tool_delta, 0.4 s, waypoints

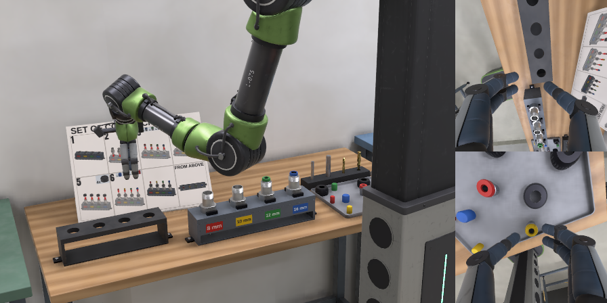R 471 806 1833, -1 100 0, 100 1 6, 35, tips 0 -26 145, 12 25 146, -12 25 147. L -277 633 1601, 0 100 0, -14 0 99, 41, tips 0 29 145, 12 -28 147, -12 -29 147. Base. Camera 1690, -1 35 94, 100 3 0

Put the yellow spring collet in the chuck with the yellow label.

R500499522499501500496t500502500i500498500m500498500 L500500500500500500501t500500500i500500500m500499500 B500500500
